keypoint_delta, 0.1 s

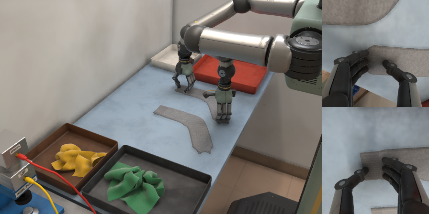R 119 914 1530, 0 100 1, 88 0 -47, 31, tips 0 -25 145, 23 24 147, 0 24 147, -23 24 146. L 282 914 1275, 0 100 0, -7 0 100, 32, tips 0 26 144, 23 -24 146, 0 -24 146, -23 -24 146. Base. Camera 933, 0 56 83, 100 0 0

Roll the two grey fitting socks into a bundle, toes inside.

R500504500497500502505500498t500500500i500500500m500500500r500500501 L499502500501499495500499504t500499501i500500499m500500499r500500499 B500500500
